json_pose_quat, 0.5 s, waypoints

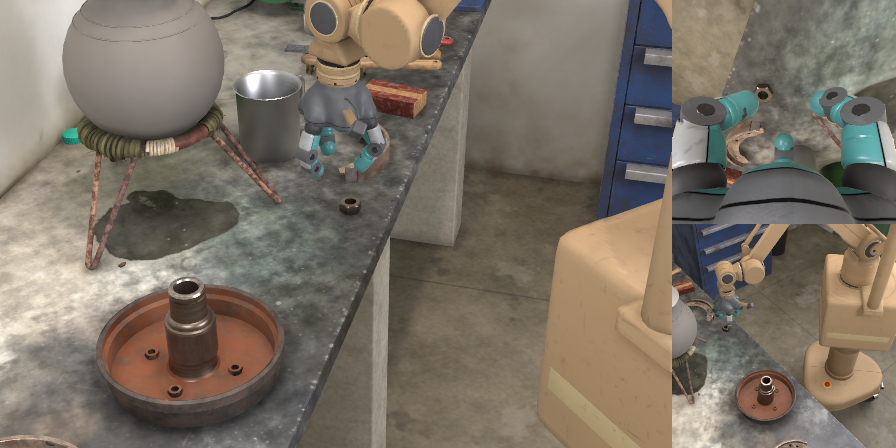R 567 237 120, 2 3 -100, 68 73 4, 55, tips 0 -38 119, 33 19 119, -32 19 120. Camera -555 849 838, 74 -40 -55, -48 -87 -1
{"arm": {"position": [0.567, 0.237, 0.120], "rotation": [0.004, 0.369, 0.929, 0.020], "gripper": 0.055, "thumb": [0.000, -0.038, 0.119], "index": [0.033, 0.019, 0.119], "middle": [-0.032, 0.019, 0.120]}}

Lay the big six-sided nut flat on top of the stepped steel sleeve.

{"arm": {"position": [0.595, 0.197, 0.066], "rotation": [0.000, 0.381, 0.925, 0.000], "gripper": 0.054}}
